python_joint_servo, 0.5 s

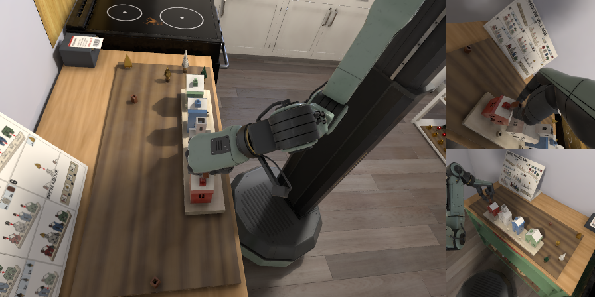R joints -21 12 113 -40 -104 21, 566 47 173, -14 -31 -94, 91 -41 0, 4, tips 19 38 149, 22 69 150, 8 53 78, -13 51 69. Torso joints 755. Base. Camera 765 324 695, -41 -47 -78, -86 49 15
arm.servo_j([-0.364, 0.217, 1.967, -0.690, -1.814, 0.367])
arm.gripper.move(0.004)
arm.move_thumb(0.019, 0.038, 0.149)
arm.move_index(0.022, 0.069, 0.150)
arm.move_middle(0.008, 0.053, 0.078)
arm.move_ring(-0.013, 0.051, 0.069)
torso.move(0.755)
base.move(0.000, 0.000, 0.000)

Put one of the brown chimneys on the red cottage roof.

arm.servo_j([-0.365, 0.214, 1.953, -0.690, -1.802, 0.379])
arm.gripper.move(0.000)
arm.move_thumb(0.020, 0.045, 0.147)
arm.move_index(0.023, 0.062, 0.148)
arm.move_ring(-0.013, 0.050, 0.069)
